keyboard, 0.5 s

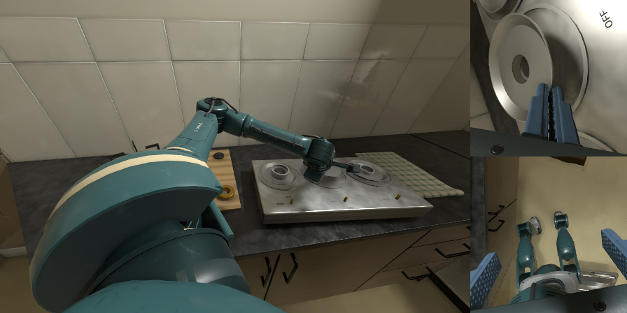R 377 16 4, 0 100 0, 50 0 -87, 110. L 310 371 440, 47 73 50, -50 69 -53, 4. Base. Head 60 34. Camera 495, 0 56 83, 100 0 0

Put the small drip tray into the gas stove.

L> f6 w1 i1 l1 x4
